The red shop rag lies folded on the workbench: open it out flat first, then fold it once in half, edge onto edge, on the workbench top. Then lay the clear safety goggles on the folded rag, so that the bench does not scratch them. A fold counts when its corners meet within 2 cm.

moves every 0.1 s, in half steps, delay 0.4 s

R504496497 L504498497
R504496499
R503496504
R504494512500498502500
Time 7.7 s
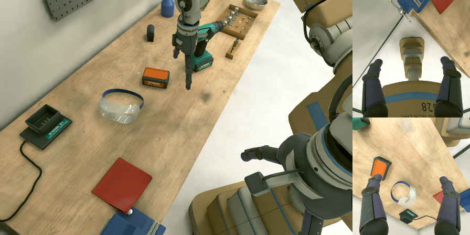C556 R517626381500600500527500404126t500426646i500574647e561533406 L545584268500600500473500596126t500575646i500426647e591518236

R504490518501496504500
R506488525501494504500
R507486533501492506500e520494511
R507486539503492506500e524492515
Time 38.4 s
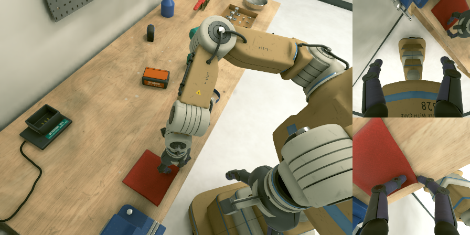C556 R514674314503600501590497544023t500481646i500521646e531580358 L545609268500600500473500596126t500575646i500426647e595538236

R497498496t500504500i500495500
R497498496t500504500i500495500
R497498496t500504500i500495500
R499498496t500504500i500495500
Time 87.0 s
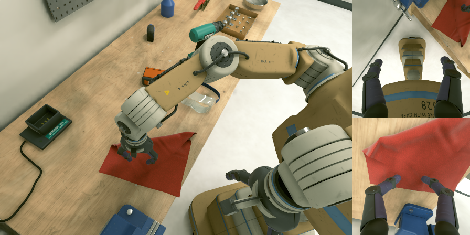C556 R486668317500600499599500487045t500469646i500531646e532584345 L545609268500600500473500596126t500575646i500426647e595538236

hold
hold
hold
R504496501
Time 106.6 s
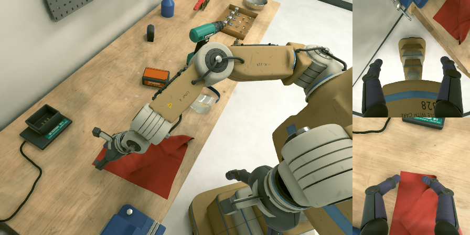C556 R455667322442581514529504596046t500468646i500531646e531588347 L545609268500600500473500596126t500575646i500426647e595538236

R520492501476526485500
R520492501476526485500
R520492501476526487500
R522492501476528487500
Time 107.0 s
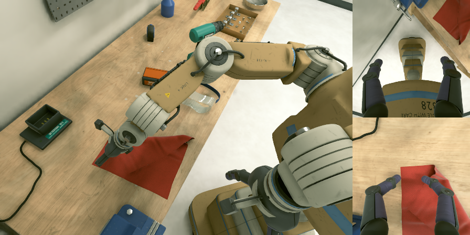C556 R459665322452587509547516587046t500468646i500531646e531587349 L545609268500600500473500596126t500575646i500426647e595538236

R522492501476528487500
R520494499478528487500
R522496499484530486500
R524498499488530486500
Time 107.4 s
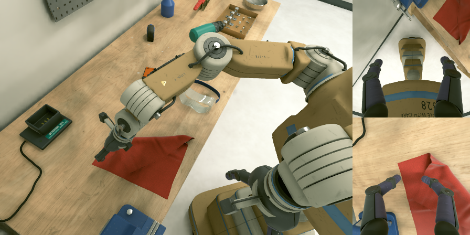C556 R463664322462593502564525572046t500468646i500531646e530587353 L545609268500600500473500596126t500575646i500426647e595538236

R526500496492532485500
R524502497494536485500e501496465
R524502497496536484500e502494459
R522500497496534486500e503496463
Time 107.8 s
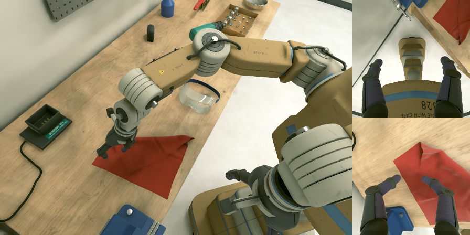C556 R466664322471595494580528553046t500468646i500531646e530587356 L545609268500600500473500596126t500575646i500426647e595538236

R526502498496534484500e503502463
R524502499496534484500e505500465
R524504499496536486500e506504469 Le496504503
R526502498496536486500e504510471
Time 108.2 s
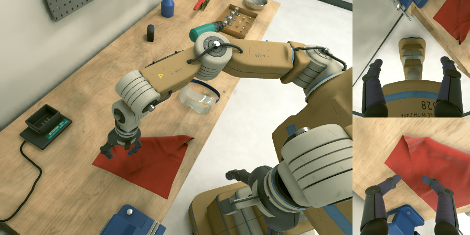C556 R471665321480598495593521529046t500468646i500531646e530587352 L545609268500600500473500596126t500575646i500426647e595539236

R526502498494534487500e505512475
R524504499496530486500e505510475
R520500499497522490500e504506485
R516500500499516494500e503506490
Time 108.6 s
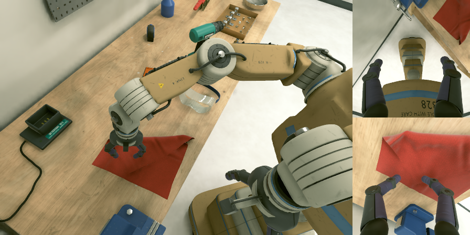C556 R475666320489599496599511503046t500468646i500531646e531586346 L545609268500600500473500596126t500575646i500426647e596539236

R510498501499508496500e501500492
R510498501e501502494
Re501504494
hold
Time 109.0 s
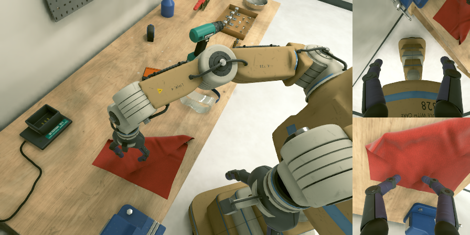C556 R479667320497600494598502481046t500468646i500531646e532587343 L545609268500600500473500596126t500575646i500426647e595538236

hold
hold
hold
hold
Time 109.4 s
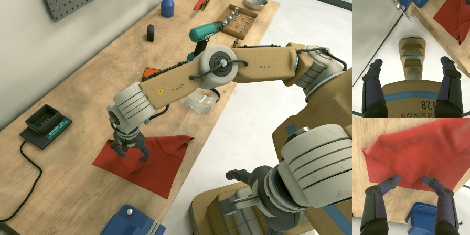C556 R479667320499600493597500478046t500468646i500531646e532587343 L545609268500600500473500596126t500575646i500426647e595538236

R508498501
hold
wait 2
R508502501
R508508499
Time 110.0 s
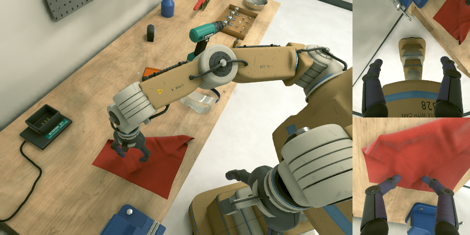C556 R479667320499600493598500478046t500468646i500531646e532587343 L545609268500600500473500596126t500575646i500426647e595538236

R508516499
R506520499
R506518501498500502500
R506512501
hold
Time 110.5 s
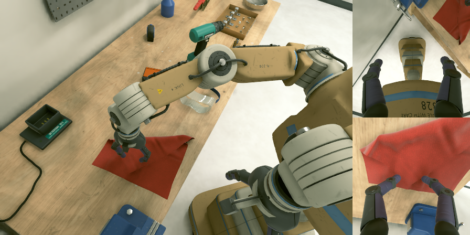C556 R479668320499600493597500478046t500468646i500531646e532587343 L545609268500600500473500596126t500575646i500426647e595538236

hold
hold
R506500499
R506502499502502500500
